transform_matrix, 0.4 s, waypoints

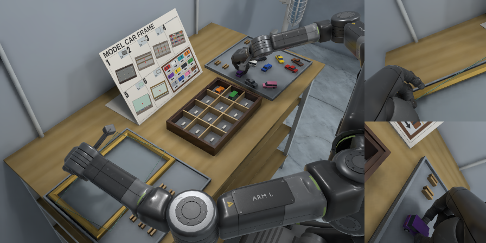R 513 -408 31, -8 -33 -94, 98 -22 0, 5, tips 15 33 124, 15 63 125, 6 43 73, -10 40 65, -21 39 58. L 671 352 96, -2 -31 -95, -100 5 0, 55, tips 15 1 124, 15 -94 125, 6 -44 74, -10 -40 66, -22 -39 60. Base. Camera 129 701 868, 38 -60 -71, -85 -52 -1
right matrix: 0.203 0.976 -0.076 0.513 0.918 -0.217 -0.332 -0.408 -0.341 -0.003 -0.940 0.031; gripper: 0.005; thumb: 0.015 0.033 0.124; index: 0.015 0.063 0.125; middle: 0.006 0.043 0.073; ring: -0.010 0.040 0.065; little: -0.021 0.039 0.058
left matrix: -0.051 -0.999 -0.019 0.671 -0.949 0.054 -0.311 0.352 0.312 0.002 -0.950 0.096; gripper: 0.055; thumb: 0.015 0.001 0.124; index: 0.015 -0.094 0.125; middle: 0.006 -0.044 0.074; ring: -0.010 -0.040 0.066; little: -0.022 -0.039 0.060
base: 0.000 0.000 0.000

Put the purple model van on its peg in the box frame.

right matrix: 0.161 0.985 -0.062 0.515 0.926 -0.173 -0.336 -0.402 -0.342 -0.003 -0.940 0.068; gripper: 0.000; thumb: 0.016 0.047 0.119; index: 0.017 0.050 0.121; middle: 0.006 0.043 0.069; ring: -0.010 0.040 0.061; little: -0.020 0.040 0.055
left matrix: -0.051 -0.999 -0.019 0.670 -0.949 0.054 -0.311 0.352 0.311 0.002 -0.950 0.096; thumb: 0.015 0.001 0.125; index: 0.015 -0.095 0.126; middle: 0.006 -0.043 0.073; little: -0.021 -0.039 0.060
